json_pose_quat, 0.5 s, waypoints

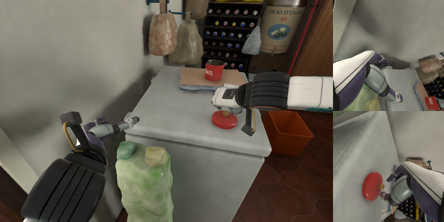R 483 -423 60, 30 -58 -76, 89 46 0, 16, tips 16 23 122, 16 72 123, 6 36 86, -8 32 78, -18 32 70. L 494 -62 127, 57 -80 -17, -73 -59 34, 93, tips 15 10 122, 21 -103 119, 4 -105 123, -13 -106 119, -28 -101 98. Camera 148 -37 394, 73 -34 -59, -43 -90 0
{"right": {"position": [0.483, -0.423, 0.060], "rotation": [0.297, 0.487, 0.802, -0.179], "gripper": 0.016, "thumb": [0.016, 0.023, 0.122], "index": [0.016, 0.072, 0.123], "middle": [0.006, 0.036, 0.086], "ring": [-0.008, 0.032, 0.078], "little": [-0.018, 0.032, 0.070]}, "left": {"position": [0.494, -0.062, 0.127], "rotation": [0.393, 0.729, -0.225, 0.513], "gripper": 0.093, "thumb": [0.015, 0.010, 0.122], "index": [0.021, -0.103, 0.119], "middle": [0.004, -0.105, 0.123], "ring": [-0.013, -0.106, 0.119], "little": [-0.028, -0.101, 0.098]}}

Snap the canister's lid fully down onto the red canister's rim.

{"right": {"position": [0.486, -0.427, 0.042], "thumb": [0.015, 0.024, 0.122], "index": [0.015, 0.072, 0.123], "middle": [0.006, 0.035, 0.086], "ring": [-0.008, 0.031, 0.078]}, "left": {"position": [0.493, -0.062, 0.127]}}
